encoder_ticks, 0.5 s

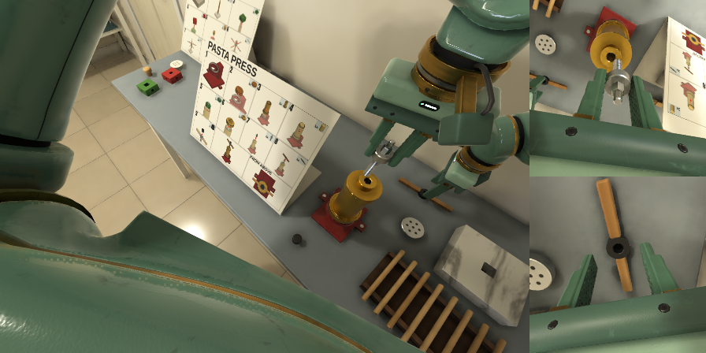R joints 88 38 -104 72 -114 82 -61, 562 -281 46, 0 0 -100, 96 -29 0, 50. L joints 127 2 -104 95 147 -91 106, 383 -58 293, -1 1 -100, 11 99 1, 27. Torso joints 329. Base. Camera 131 27 549, 46 21 -86, 42 -91 0
3051,2479,862,2867,748,2977,1348,50,3498,2066,860,3134,3720,1017,3258,27,329,0,0,2048

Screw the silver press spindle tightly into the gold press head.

3051,2479,862,2867,748,2976,1350,50,3489,2048,860,3120,3708,1027,3259,0,329,0,0,2048
